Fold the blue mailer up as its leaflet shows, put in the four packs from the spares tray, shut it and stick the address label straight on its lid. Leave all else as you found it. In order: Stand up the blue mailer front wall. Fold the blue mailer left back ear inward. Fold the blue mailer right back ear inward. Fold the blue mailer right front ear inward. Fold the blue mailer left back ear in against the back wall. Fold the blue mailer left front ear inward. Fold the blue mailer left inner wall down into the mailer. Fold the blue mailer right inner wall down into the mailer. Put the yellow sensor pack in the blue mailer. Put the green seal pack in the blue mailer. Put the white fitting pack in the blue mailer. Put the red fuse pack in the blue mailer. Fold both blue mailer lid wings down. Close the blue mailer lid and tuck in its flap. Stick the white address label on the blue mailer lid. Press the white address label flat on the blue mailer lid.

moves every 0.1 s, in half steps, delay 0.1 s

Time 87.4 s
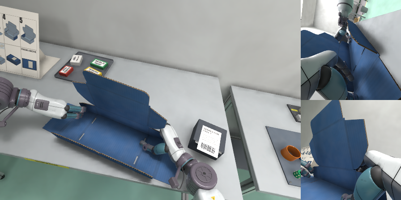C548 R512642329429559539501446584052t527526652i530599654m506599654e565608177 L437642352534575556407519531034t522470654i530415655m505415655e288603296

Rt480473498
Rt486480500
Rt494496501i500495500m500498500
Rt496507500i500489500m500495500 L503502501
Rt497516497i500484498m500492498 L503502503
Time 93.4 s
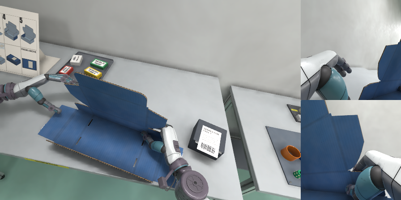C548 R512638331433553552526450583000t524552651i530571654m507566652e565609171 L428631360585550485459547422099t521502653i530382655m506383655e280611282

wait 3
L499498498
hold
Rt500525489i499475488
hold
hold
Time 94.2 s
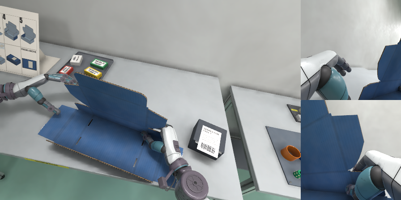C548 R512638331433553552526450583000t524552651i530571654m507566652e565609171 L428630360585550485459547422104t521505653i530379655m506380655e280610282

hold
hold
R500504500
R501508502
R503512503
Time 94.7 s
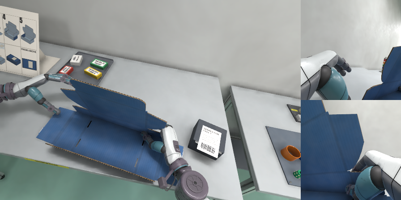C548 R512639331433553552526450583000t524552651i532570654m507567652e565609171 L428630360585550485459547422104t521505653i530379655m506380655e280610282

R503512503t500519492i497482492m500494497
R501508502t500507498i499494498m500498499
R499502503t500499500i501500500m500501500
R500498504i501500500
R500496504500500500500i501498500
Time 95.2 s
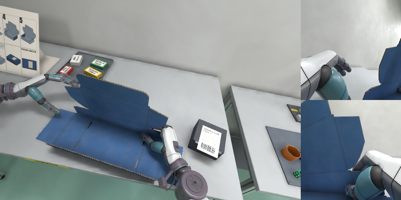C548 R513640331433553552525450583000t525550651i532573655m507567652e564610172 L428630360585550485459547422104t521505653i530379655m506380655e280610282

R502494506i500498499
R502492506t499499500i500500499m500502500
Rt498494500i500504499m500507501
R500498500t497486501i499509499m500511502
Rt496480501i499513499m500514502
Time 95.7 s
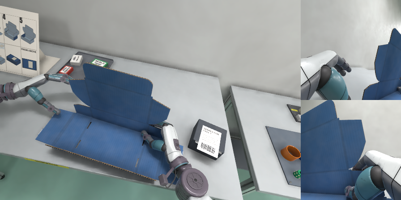C548 R513639332433553552525450583008t524546652i532575654m507572653e564609173 L428630360585550485459547422104t521505653i530379655m506380655e280610282

Rt497481501i499516499m499514501
Ri498516499m499511501
Ri498512499
Rt500499500i498507500m500503500
Ri499502501
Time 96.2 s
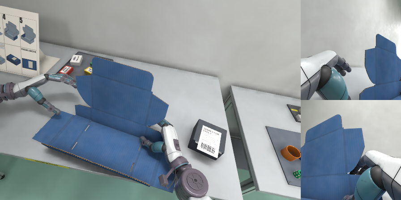C548 R513639332433553552525450583048t521525653i529598653m506589655e564610173 L428630360585550485459547422104t521505653i530379655m506380655e280610282

Ri499499501
Ri500503501 L497498493501500504500t500498500i500502500m500501500
Ri501497501 L492494480504504511500t500495501i500503501
Ri502496500 L486488469507508519500t500499500i499500500
Ri501495500 L484486465511510522500t500498500i500502500m500503500e467390530
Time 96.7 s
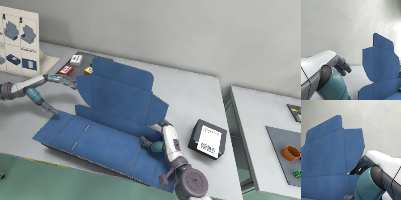C548 R513639332433553552525450583049t521525653i529598655m506590654e564610173 L427630357582555485455546424100t521502654i530381655m506381655e278606283

Ri501495500 L487486462510510524500t500498499i500502499m500504499e473388530
Ri500496500 L490488465510510526500i500503500m500504500
Ri500499500 L493490466510510526500t500496500i500503500m500505500e490422519
Rt501508499i500497499m500497499 L497494471514510525500i500504500m500503500
Rt501516498i500492499m500495499 L503496471515508522500t500497500m500502500
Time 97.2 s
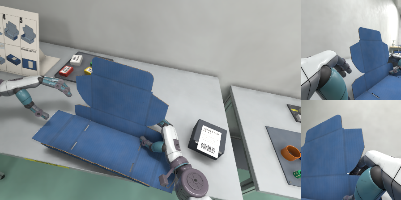C548 R513639332433553552525450583046t521525653i530592654m506590654e565610173 L424628348567573485439542432092t521498653i530385655m506387655e272581289

Rt501517497i500491499m500494499 L509496473518506523500t500497500i500504500m500502500e502488506
Rt501511498i500493499m500495499 L513498469520506529500t500495500i500502500m500503500
Rt500503500i500497500m500496500 L519500471523506532500t500487501i500507501m500506500e514524509
Rt499495502i500502501m500498501 L522498474527506530500t500498500i500502500m500503500
Rt499493502 L525500475527506530500t500499500i500503500m500502500
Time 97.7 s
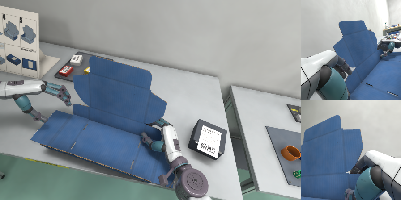C548 R513639332433553552525450583022t523540651i530583653m506582653e564609173 L426628341547588496426537443076t521489654i530392655m506392654e273579291

Rt499496501m500499500 L529502476527506530500t500498500m500502500
Rt500493500i500503500m500507500 L535502473527506530500t501488500i500506500m500505500
Rt500493500 L538502470525506531500t500500499i500501500m500502500
Rt500496501i500500501m500503501 L541504469523506532500t500501499i500503499m500502500
Rt500495501i500503501m500503501 L541506469523506530500i500499500
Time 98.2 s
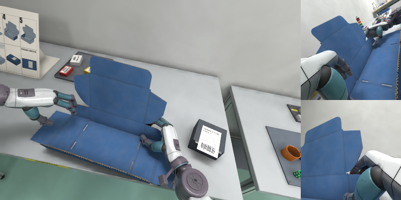C548 R513639332433553552525450583037t522530652i530587654m506588654e564609173 L433629335522596515415527455069t522485653i530396655m506396654e283589298

Ri500504500 L554508463511506523500i500499500
Rt500497500i500504500m500503500 L573508462494506517500i500501500
L589514463482508514500t500498500i500501500e615544556
L596518466479508513500t500494500i500503500m500502500
L591522470480506510500t500499500i500501500
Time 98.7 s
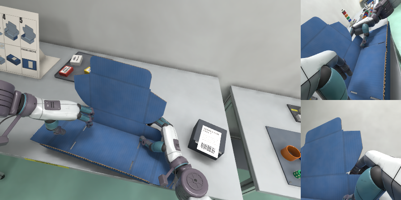C548 R513639332433553552525450583044t521526653i530591655m506590655e564610173 L450632326506599514409511461069t522486653i530397655m506397654e307602311

L580524473483506507500t500498500i500502500
Ri501500500 L562532478487504505500t500502500
L547544483489502504500
L530542490
L514530497e510510498
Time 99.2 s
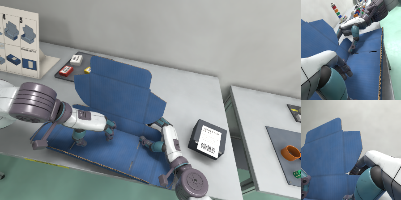C548 R513639332433553552525450583044t521526653i530591655m506591655e565610173 L468641320500600500407500463066t522485653i530399655m506398655e330611317

Ri500499500 L504518499
L498514501
Ri499499500 L498516501
L498520501
L500522500
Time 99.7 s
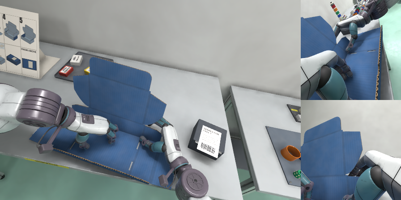C548 R513639332433553552526450583044t521526653i530590655m506591655e565610173 L469644320501600501407501463066t522485653i529399655m506398654e331613317

Lt500500501
hold
Lt500500501i501499500
Ri501501499
R496500501494494502500 L498522501500500500500
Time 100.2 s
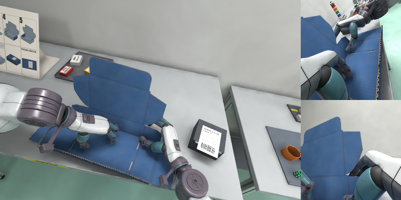C548 R513639332433553552526450583044t521526653i529590655m506591655e564610173 L469644320500600500407500463066t521485653i529399654m506399654e332613317

R492500497485484506500
R490500496477476507500
R487500494475474508500i500501501
R489500489480480504500
R491496482
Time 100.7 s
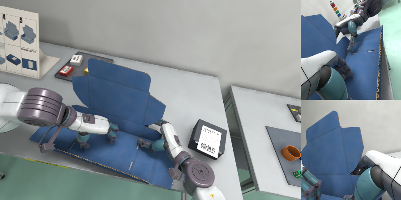C548 R510639330423554533515464592045t521526653i530591654m506591655e569599179 L469644320500600500407500463066t521485654i530400654m506399654e332613317

R492494480i500499500 Li501498501
R492496480
R493498483
R496500484 L497522499
R495500487i501498500 Lt499500500
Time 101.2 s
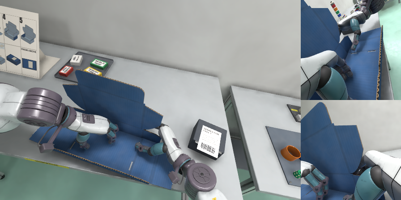C548 R508638324422555530512466593045t521526653i530592655m506591655e571593177 L469644320500600500407500463066t522485654i530400655m506399654e332613317

R495502487i501497500 Li501497500
R496502491
Ri500496499 Lt499500499
R501502504i500496499
R504502511i500496499
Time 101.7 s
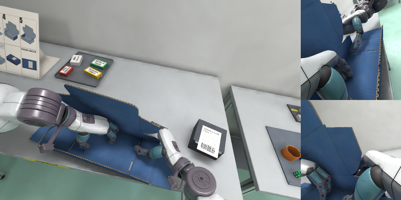C548 R507638322422555530512466593045t521526653i530592655m506591655e571593174 L469644320500600500407501463066t521485653i530399655m506399654e332613317

R506502515i500496500
R507502517 Li500497500
R505504517 Lt499500501
R505504517 Lm500501500
R505506517
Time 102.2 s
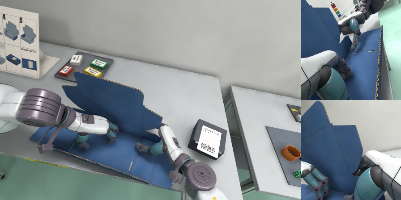C548 R508638325422555530512466593044t521526653i530589655m506591655e571593177 L469644320501600500407501463066t521485653i530399655m506398654e331613317

R507508519
R507508517i500499499
R504506516
R502504510i499501500
R502504506 Lt500500501
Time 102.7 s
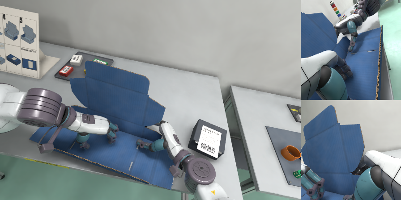C548 R509639329422555530512466593043t521526653i530588654m506591655e570595181 L469644320500600500407500463066t521485653i530399654m506399654e332613317

Ri500502500
hold
Ri500501500 Lt500501500m501501501
hold
Ri500501501
R501504504e496508500 Li501498500
hold
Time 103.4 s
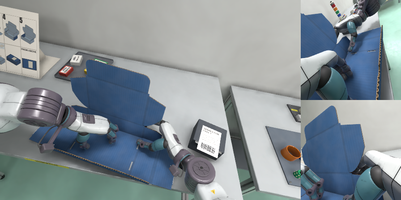C548 R509639329422555530512466593044t521526653i529590654m506591655e570595181 L469644320500600500407500463066t521485653i530398655m506399655e332613317

hold
Lm500499500
Li500501500
R508502499497502499500i500499500 Li499501500
R535504490487506494500
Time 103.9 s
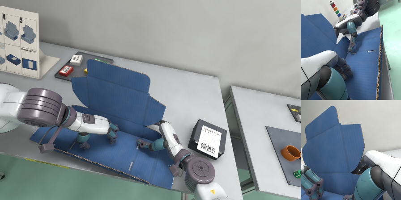C548 R509640330422555530512467593044t521526653i530591655m506591655e570596181 L469644320500600500407500463067t521485653i531397654m506399654e332613317

R564506481479512491500
R577506476484510493500e518446474 Li499502501m500499501
R568508471492504497500
R540506465 Li500503501
R513498463 Lt501500500i500503500
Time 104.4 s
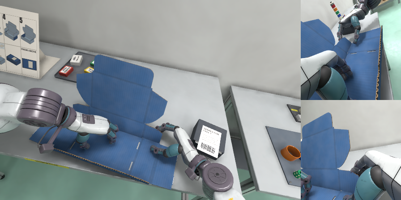C548 R525641324427562529517476596044t521526653i530590655m506591655e573585176 L469644320500600500407501463067t521485653i530397655m506399655e332612317

R493494460
R485492463i500499499 Li500503499
R477492468 Lt501500500m500498500
R470492473
R466492479
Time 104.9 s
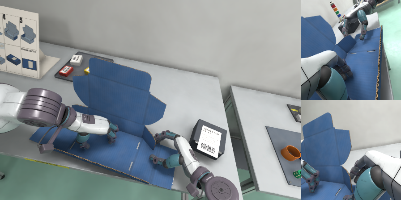C548 R521639314427562529517476596045t521526653i530591654m506591655e574582167 L469644320500600500407500463066t521486653i530399654m506399654e332612317

R463494482i501498500
R460498490
R457498495
R456498502i500498500
R459500510e503484525 Lt502499500
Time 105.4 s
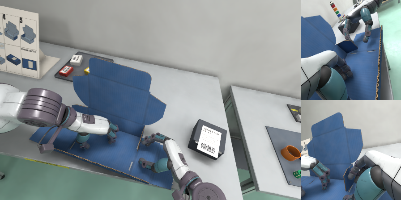C548 R511637310427562529517476596044t521526653i530590654m506591655e575579165 L469644320500600500407500463066t521486653i530399654m506399654e332612317

R462504517
R469504521e503486535
R482506514i500501500
R496502506 Lt502499501i500501501
R513500495i500502500 Lm499499501
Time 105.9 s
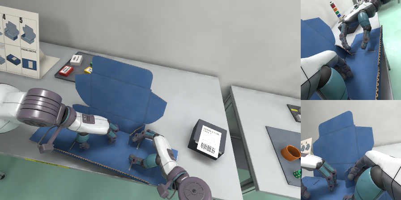C548 R504638313427562528517476596043t521526653i530589654m506591655e576576172 L469644320500600500407500463066t521486653i530399654m506399654e332613317

R525500488
R536502488
R541502488i499501500
R543502479
R544504465 Li500500499
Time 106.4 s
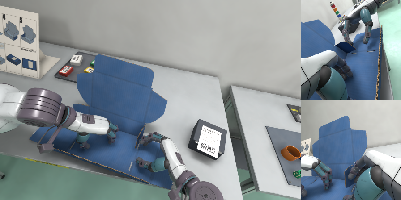C548 R511637310427562528516476596044t521526653i530590654m506591655e576576167 L469644320501600500407501463066t521485653i530400655m506398655e332613317

R547502449
R543502446i501500500
R526502464 Li500499500
R510502487
hold
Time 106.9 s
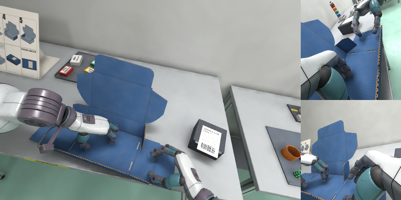C548 R520637299427562529517476596044t521526653i530590654m506591655e575576154 L469644320500600501407500463066t521485653i530399654m505398654e332613317

Lm501500500
R503502501t500501500i500499500m500498500
R511498496505498491500t500502500m500499500
R523494487510494483500t501509499i500495500m500497499 Lm500500501
R528492478513492478500t500502500i500498500m500497500
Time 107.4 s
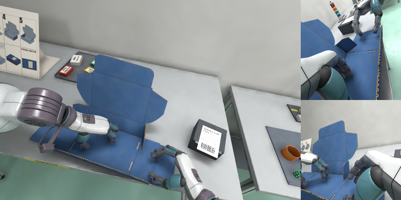C548 R522637298429564529515473595042t522527653i530589654m506589655e575576153 L469644320500600500407500463066t521485653i530399654m506398654e332613317

R528494472515490477500t500503500i500496500m500495500 Li500499501m500501501
R522494470516488474500t499502500i500496500m500495500
R518496465517488472500m500495500
R510498460518488469500t500503500i500496500m500495500
R503500454518488469500t500503500i500496500m500495500 Lt502499500
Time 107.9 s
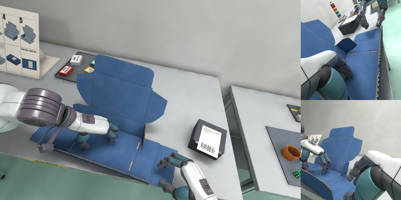C548 R528635290443575534498458591030t521533653i530583654m506582654e574574144 L469644320500600500407501463066t521485653i530400655m506398655e332613317

R495504444518486469500i500496500m500495500
R489510435518486469500t500503500i500496500m500495500
R484516431520486468500t500503500i500496500 Li500498500
R479518435518488469500t500503500i500496500m500496500
R473520448519488471500t500503500i500496500 Lm500501500
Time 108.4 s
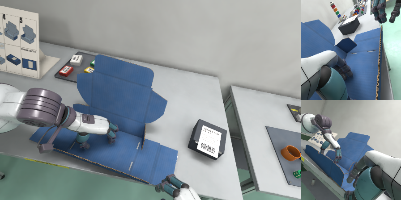C548 R527638274461582542474446580019t522537653i530577654m506575655e571569129 L469644320501600500407501463066t521485653i530399655m506398655e332613317

R467518466518488474500t500504500i500496500m500497500
R455518494512490480500i500496500
R442514521t500504500
R437512538501498497500t500504500 L498522501
R448508542t500505499i500496499m500498499 Li500498499
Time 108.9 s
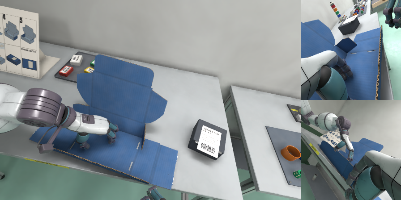C548 R515641271472583549459444572009t522542653i530571654m506572655e569568125 L469644320500600500407501463066t521485653i530399655m506398655e332613317

R481502549500494500500t501510497i499492497m500496498 Lm500502500
R511494556500488500500t499500500i500501500m500501500
R525492559498484501500t500501500i500501500m500500501 Li500501500m499502500
R520494557498482501500t500504499i500498500m500499500
R509494555500482500500t501508497i500494498m500497499e512512564
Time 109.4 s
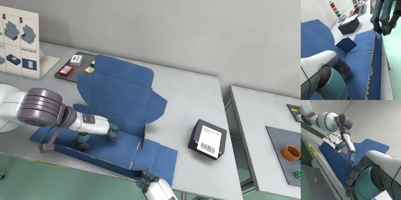C548 R513640285467583545452444567000t522548652i530568653m506569654e573575141 L469644320500600500407500463067t521486653i530398654m506399654e332613317

R497496553500482500500t499496501i500503501m500503501 Li500501501
R491494549500482500500m500505502 Li500502501
R488496546500482500500m500506502
R484498541500482500500t500498501m499505501 Lt501499500m500501500
R480500536500482500500m499504501
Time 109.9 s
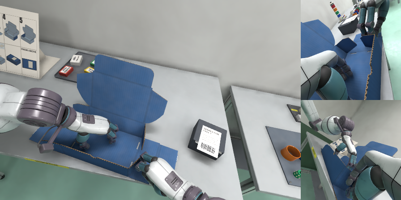C548 R511639295461583541442444559006t521545653i530571654m506571654e575578154 L469644320500600500407501463066t521486653i530398655m505400654e332613317

R476502531499482498500 Lm501500500
R472504526499482498500 Li500502500
R469506521498484501500i500502501m500499500
R471508514498486501500m501498499 Li500503500m500499500
R474508510500490500500m501497499 Lt502498501
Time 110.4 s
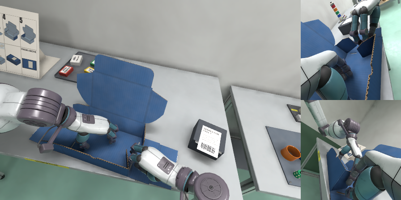C548 R504639301455583533434444549007t521545653i530570654m505574655e575582167 L469644320501600500407501463066t521486653i530398655m506400654e332613317

R479506506500490500500i500502500
R486504503m500499500 Lm500499500
R499502503
R514500499500508500500
R530496495500514500500 Li500504500
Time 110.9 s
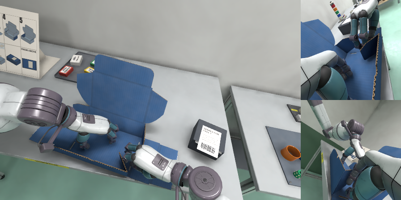C548 R501640302453583531431444546007t521545653i530572654m506571654e574583172 L469644320500600500407500463066t521485654i530398655m506399654e332613317

R538496487500518500500 Lt501498500
R538494483500518500500i501500500
R539490480500512500500 Li499504500
R534486482i500499500
R522492489
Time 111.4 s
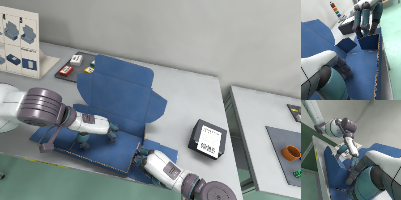C548 R510638298458583537438444554007t521545653i530572655m506571654e575580162 L469644320500600500407500463067t521485653i530398655m506399654e332613317

hold
Li500505500
Lt502498500
R501496502t500498500i500502500m500502500
R502468499504504505500
R503440497508510510500
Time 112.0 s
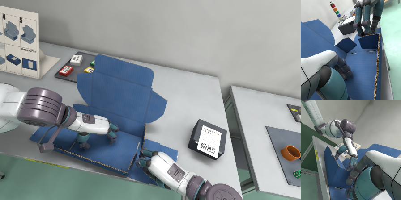C548 R512637297458583537438444554007t521544653i530572655m506572654e575579160 L469644320500600500407500463067t521486653i530398655m506399654e332613317

R500432494511512513500t500497500i500502500m500502500 L495522504i500505499
R493438494514514514500t500498500 L497522508t502497500
R485454512513520512500t500496500i500504500m500504500 L497522514
R478468532509528507500t500499500i500502500m500502500 L498520522502502499500t500497500i500502500
R465478559506534504500t501496500i500504500m500505500 L497520531502504499500i500500501
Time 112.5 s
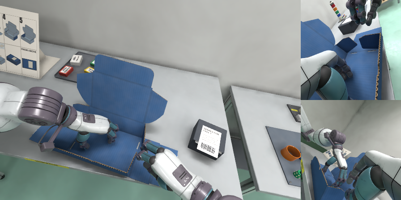C548 R511621297456574550450433555014t521540653i530575654m506575654e574578151 L469644321500600500407500463065t524486653i530402654m506399654e332613317

R456484578506538504500t501498500i500502500m500502500 L497520536500504500500t496495500m499499501
R449488583506538504500t500495500i500505500m500504500 L498520538500504500500t495495500i499497501
R449490572505538502500t500498500i500502500m500501500 L496520538502504499500t494496500i499496501
R454492546496536501500t500496500i500504500m500504500e505484562 L498520538t494497500i499495501
R459496521487532501500t500499500i500501500m500501500 L498520533503502501500t493498500i499495500m500499501
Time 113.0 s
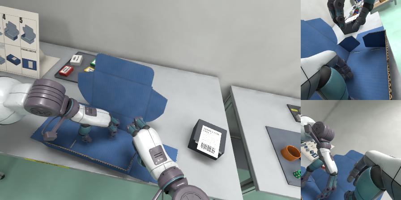C548 R500616314471571565471429564024t521536653i530581654m506580654e575579163 L469644328501600500406501467062t526484653i530403655m506399654e331611318

R464500506480530497500t500496500i500504500m500504500 L498520529503504501500t492498500i499494500
R464502501473530498500t500499500i500501500m500501500 L499520524t492499500i499494500
R463502500471528497500t500496500i500504500m500504500 L498520518i499495500
R463502500469528497500t500499500i500501500m500501500 Lt493499500i500497500
R466504496470528499500t500496500i500504500m500504500 L497520508t494500499
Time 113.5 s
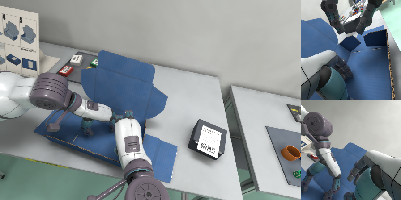C548 R490615315489583555493444583033t521532653i530585654m506585654e576567182 L469644333500600500405500469065t522484654i529397655m506400655e332609318

R468504495471526498500t500499500i500501500m500501500 Li501500500
R469508493473524498500t500495500i500504500m500504500 Lm499498500
R470510490473524498500t500498500i500501500m500501500 Lt495500500i500501500
R473512487475524497500t500496500i500503500m500503500
R474512484477522496500t500499500i500501500m500501500 Li500502500m500498501
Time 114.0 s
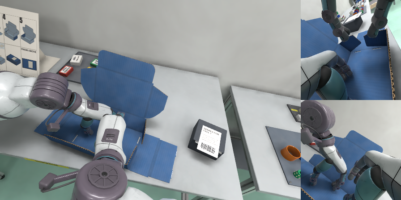C548 R484617312499593537511463592040t521528653i530588655m506588654e573563197 L469644333500600501405500469066t520484653i530396655m506399654e331610318

R478514483478520498500t500497500i500503500m500503500 Lt496501500
R483514483480518499500i500502500 Li500503500
R489510489487512499500e488490535 L497520503
Lt496501500i500503500
R499502503 L497520503500502500500i500503500
